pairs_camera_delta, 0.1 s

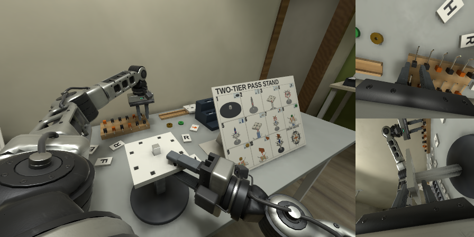R -10 103 320, -83 -27 49, 1 87 49, 36. L -169 -9 697, 0 87 49, -90 21 -37, 26. Base. Head 48 29. Camera 1156, 0 -87 -49

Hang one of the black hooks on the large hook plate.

R: position x=+0 y=+0 z=+0 | L: position x=+1 y=+3 z=+3 rotation rx=+0.0 ry=+0.1 rz=+0.0 | base forward=+0 left=+0 turn_left=+0.0
